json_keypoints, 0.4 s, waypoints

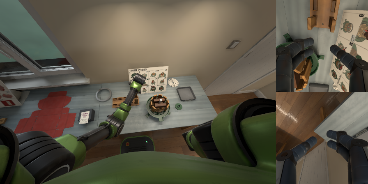R 150 -701 313, 13 -11 -98, 64 77 0, 19, tips 0 -19 145, 12 18 146, -12 18 146. L 565 -60 209, -6 0 -100, 100 1 -6, 32, tips 0 25 146, 12 -24 147, -12 -24 147. Base. Head -6 59. Camera 101 -9 950, 51 -5 -86, -10 -99 0
{"right": {"points": [133.7, -687.6, 431.4, 137.3, -716.1, 313.2, 162.5, -686.1, 313.2], "thumb": [0.0, -18.7, 145.2], "index": [11.5, 17.5, 146.1], "middle": [-11.5, 17.6, 146.2]}, "left": {"points": [571.6, -59.1, 328.9, 590.6, -59.5, 207.6, 538.4, -59.9, 210.7], "thumb": [0.0, 25.2, 145.6], "index": [11.5, -24.2, 146.8], "middle": [-11.5, -24.3, 146.8]}, "base": [0.0, 0.0, 0.000], "head": [-0.101, 1.029]}

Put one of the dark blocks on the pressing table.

{"right": {"points": [133.3, -687.9, 431.3, 136.9, -716.3, 313.2, 162.1, -686.3, 313.2], "thumb": [0.0, -18.3, 145.1], "index": [11.5, 17.6, 146.1], "middle": [-11.5, 17.4, 146.1]}, "left": {"points": [442.6, -187.8, 366.8, 468.9, -187.6, 246.8, 416.6, -188.0, 246.7], "thumb": [0.0, 25.0, 145.8], "index": [11.5, -24.3, 146.8], "middle": [-11.5, -24.4, 146.7]}, "base": [0.0, -0.1, 0.000]}
